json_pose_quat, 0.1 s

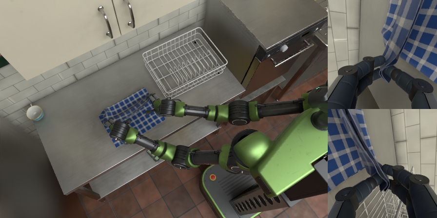R 643 346 1013, 89 3 -45, 45 -9 89, 0, tips 0 -4 145, 12 7 148, -12 3 146. L 625 615 1013, 81 16 -57, -56 -9 -82, 0, tips 0 8 145, 12 -4 147, -12 -4 146. Camera 12 596 2360, 36 -19 -91, -51 -86 -3
{"right": {"position": [0.643, 0.346, 1.013], "rotation": [0.344, 0.623, 0.581, 0.395], "gripper": 0.000, "thumb": [0.000, -0.004, 0.145], "index": [0.012, 0.007, 0.148], "middle": [-0.012, 0.003, 0.146]}, "left": {"position": [0.625, 0.615, 1.013], "rotation": [0.360, -0.679, 0.570, -0.291], "gripper": 0.000, "thumb": [0.000, 0.008, 0.145], "index": [0.012, -0.004, 0.147], "middle": [-0.012, -0.004, 0.146]}}

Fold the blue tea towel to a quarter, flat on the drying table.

{"right": {"position": [0.655, 0.347, 1.037], "rotation": [0.359, 0.597, 0.577, 0.426], "thumb": [0.000, 0.018, 0.133], "index": [0.012, -0.012, 0.139], "middle": [-0.012, -0.014, 0.138]}, "left": {"position": [0.638, 0.615, 1.036], "rotation": [0.379, -0.669, 0.560, -0.309], "thumb": [0.000, -0.013, 0.134], "index": [0.012, 0.014, 0.138], "middle": [-0.012, 0.012, 0.139]}}
